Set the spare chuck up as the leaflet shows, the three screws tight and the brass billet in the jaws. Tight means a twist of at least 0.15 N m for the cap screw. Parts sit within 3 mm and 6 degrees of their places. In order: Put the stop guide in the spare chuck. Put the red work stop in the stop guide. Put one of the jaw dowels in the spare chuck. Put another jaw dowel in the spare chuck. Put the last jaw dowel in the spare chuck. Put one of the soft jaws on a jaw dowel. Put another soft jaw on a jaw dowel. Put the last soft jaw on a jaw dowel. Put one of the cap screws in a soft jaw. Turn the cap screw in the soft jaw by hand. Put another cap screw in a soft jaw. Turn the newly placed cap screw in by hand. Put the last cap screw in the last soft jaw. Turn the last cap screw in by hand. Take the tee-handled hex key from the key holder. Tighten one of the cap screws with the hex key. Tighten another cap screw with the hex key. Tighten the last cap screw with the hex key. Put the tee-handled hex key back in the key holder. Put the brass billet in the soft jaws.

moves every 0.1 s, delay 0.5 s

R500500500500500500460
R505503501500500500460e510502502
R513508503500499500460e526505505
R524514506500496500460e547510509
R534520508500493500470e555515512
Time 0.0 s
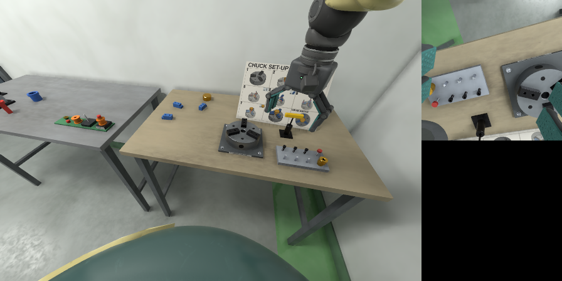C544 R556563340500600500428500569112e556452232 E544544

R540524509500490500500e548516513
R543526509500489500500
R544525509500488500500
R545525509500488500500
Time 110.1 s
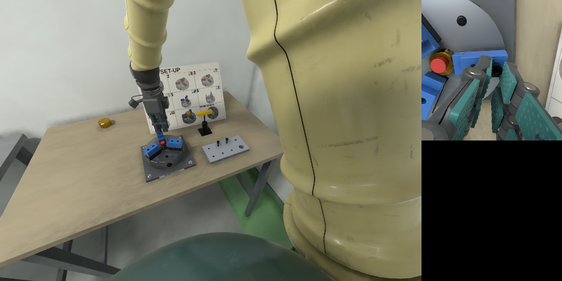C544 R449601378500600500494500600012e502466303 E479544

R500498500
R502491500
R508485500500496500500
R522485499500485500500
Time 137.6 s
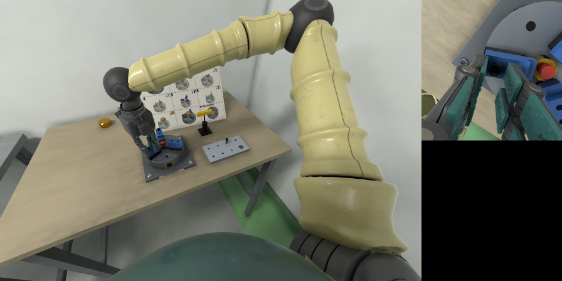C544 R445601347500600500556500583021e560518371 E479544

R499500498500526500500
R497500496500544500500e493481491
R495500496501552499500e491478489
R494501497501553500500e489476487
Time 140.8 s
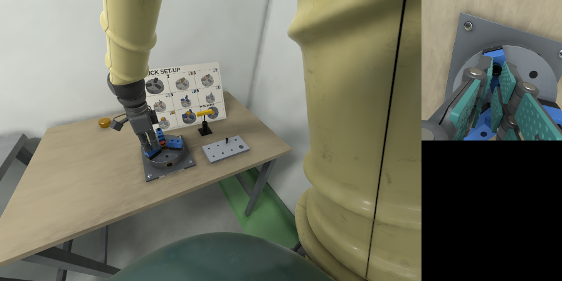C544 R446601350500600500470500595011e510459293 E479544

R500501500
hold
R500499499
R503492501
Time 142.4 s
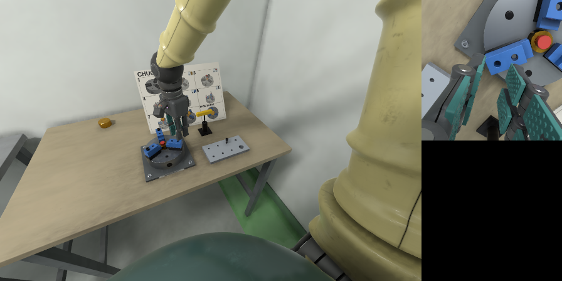C544 R476594364500600500421500561026e548458307 E479544

R548514521500467499500e556527518
R540524518501468499500e544529520
R530533514501471499500
R517533509500481499500
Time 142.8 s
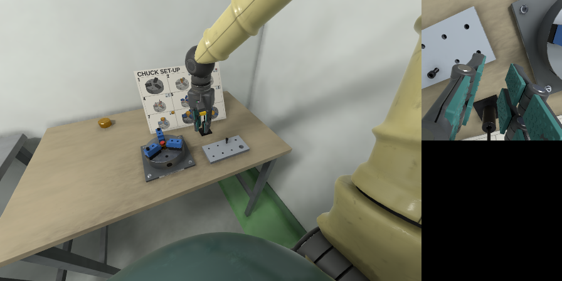C544 R498594374500600500401500515026e576465317 E479544

R508527503500491499500
R503516500501496500500
R500508499501499500500
hold
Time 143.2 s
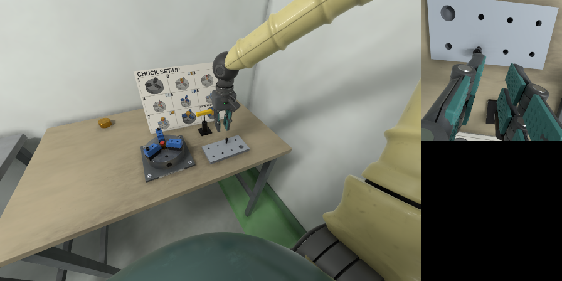C544 R515604382500600500405500468026e597478326 E479544

R499502500
hold
hold
R500504500500500500496e502503504
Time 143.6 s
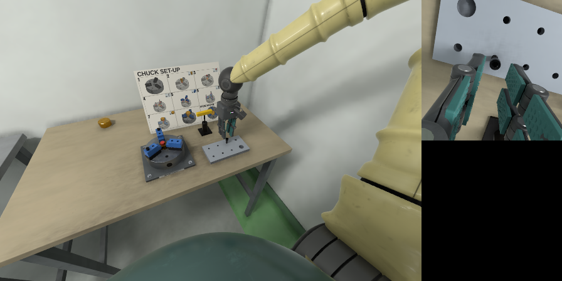C544 R518613383500600500408500460026e597481330 E479544

R500509500
R500509500
R500506500
R500503500
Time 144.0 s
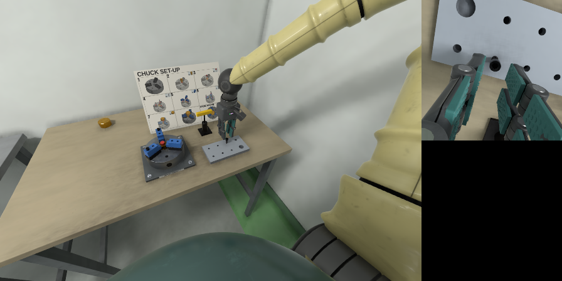C544 R518613383500600500408500460026e596481330 E479544

R500502500
hold
R499501500
R499500500500500500478
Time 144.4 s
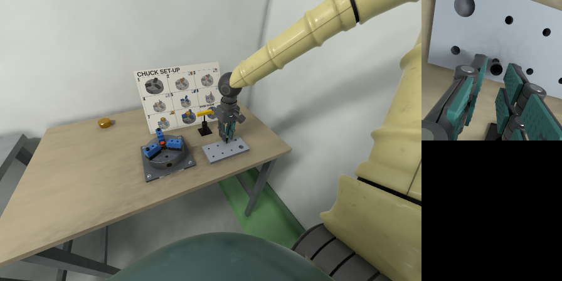C544 R518617383500600500408500460022e596482332 E479544

hold
hold
R500500499
hold
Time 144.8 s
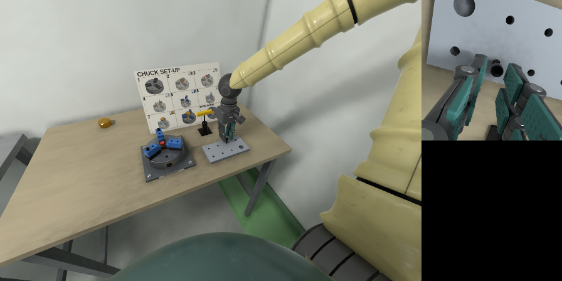C544 R518618383500600500408500460022e595483333 E479544

hold
hold
R500490500
R500479500500498500500
R499470499500490500500e518500488
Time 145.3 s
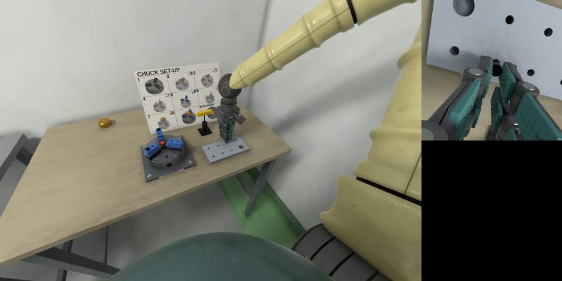C544 R518618383500600500408500460011e595482333 E479544

R498467499500480500500e524506490
R497470499500471500500e525510495
R495474498500464500500e523513500
R493477496500462500500e519514503
R491478495500462499500e515514504
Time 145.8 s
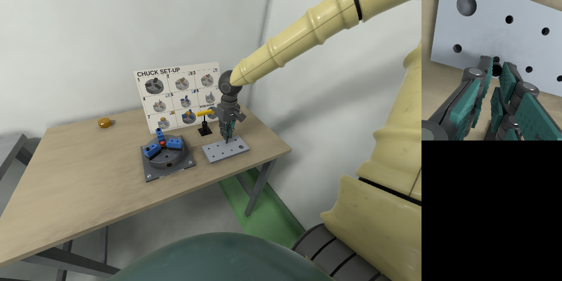C544 R518612383500600500410500457011e600482329 E479544

R488480494500462499500e510513506
R485482492499462500500e506512508
R483485491499462500500e503510510
R481487490500462500500e500509511
